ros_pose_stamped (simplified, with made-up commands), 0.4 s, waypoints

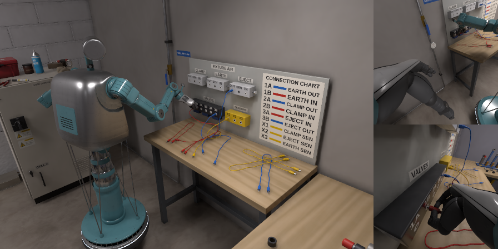R 620 -316 122, 53 -9 -84, -26 -96 -6, 1, tips 18 35 106, 18 57 108, 7 45 63. L 306 350 230, -17 -38 -91, -91 42 0, 96, tips 15 12 123, 21 -106 124, 4 -106 125. Base. Camera -813 -1308 790, 73 55 -41, 58 -81 -6
right_pose: {position: {x: 0.6201, y: -0.3158, z: 0.1223}, orientation: {x: 0.950, y: -0.135, z: 0.282, w: 0.007}}
right_gripper: {position: 0.0006}
right_thumb: {thumb_x: 0.0178, thumb_y: 0.0350, thumb_z: 0.1060}
right_index: {index_x: 0.0185, index_y: 0.0565, index_z: 0.1080}
right_middle: {middle_x: 0.0068, middle_y: 0.0447, middle_z: 0.0629}
left_pose: {position: {x: 0.3065, y: 0.3496, z: 0.2303}, orientation: {x: 0.526, y: -0.822, z: 0.117, w: 0.181}}
left_gripper: {position: 0.0960}
left_thumb: {thumb_x: 0.0152, thumb_y: 0.0120, thumb_z: 0.1231}
left_index: {index_x: 0.0212, index_y: -0.1057, index_z: 0.1242}
left_middle: {middle_x: 0.0041, middle_y: -0.1062, middle_z: 0.1253}
base: {forward: 0.0000, left: 0.0000, turn_left: 0.000}

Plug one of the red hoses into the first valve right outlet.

right_pose: {position: {x: 0.6282, y: -0.3164, z: 0.1229}, orientation: {x: 0.950, y: -0.135, z: 0.282, w: 0.007}}
right_gripper: {position: 0.0000}
right_thumb: {thumb_x: 0.0194, thumb_y: 0.0531, thumb_z: 0.0947}
right_index: {index_x: 0.0224, index_y: 0.0387, index_z: 0.0950}
right_middle: {middle_x: 0.0068, middle_y: 0.0446, middle_z: 0.0626}
left_pose: {position: {x: 0.3067, y: 0.3497, z: 0.2302}, orientation: {x: 0.526, y: -0.822, z: 0.117, w: 0.181}}
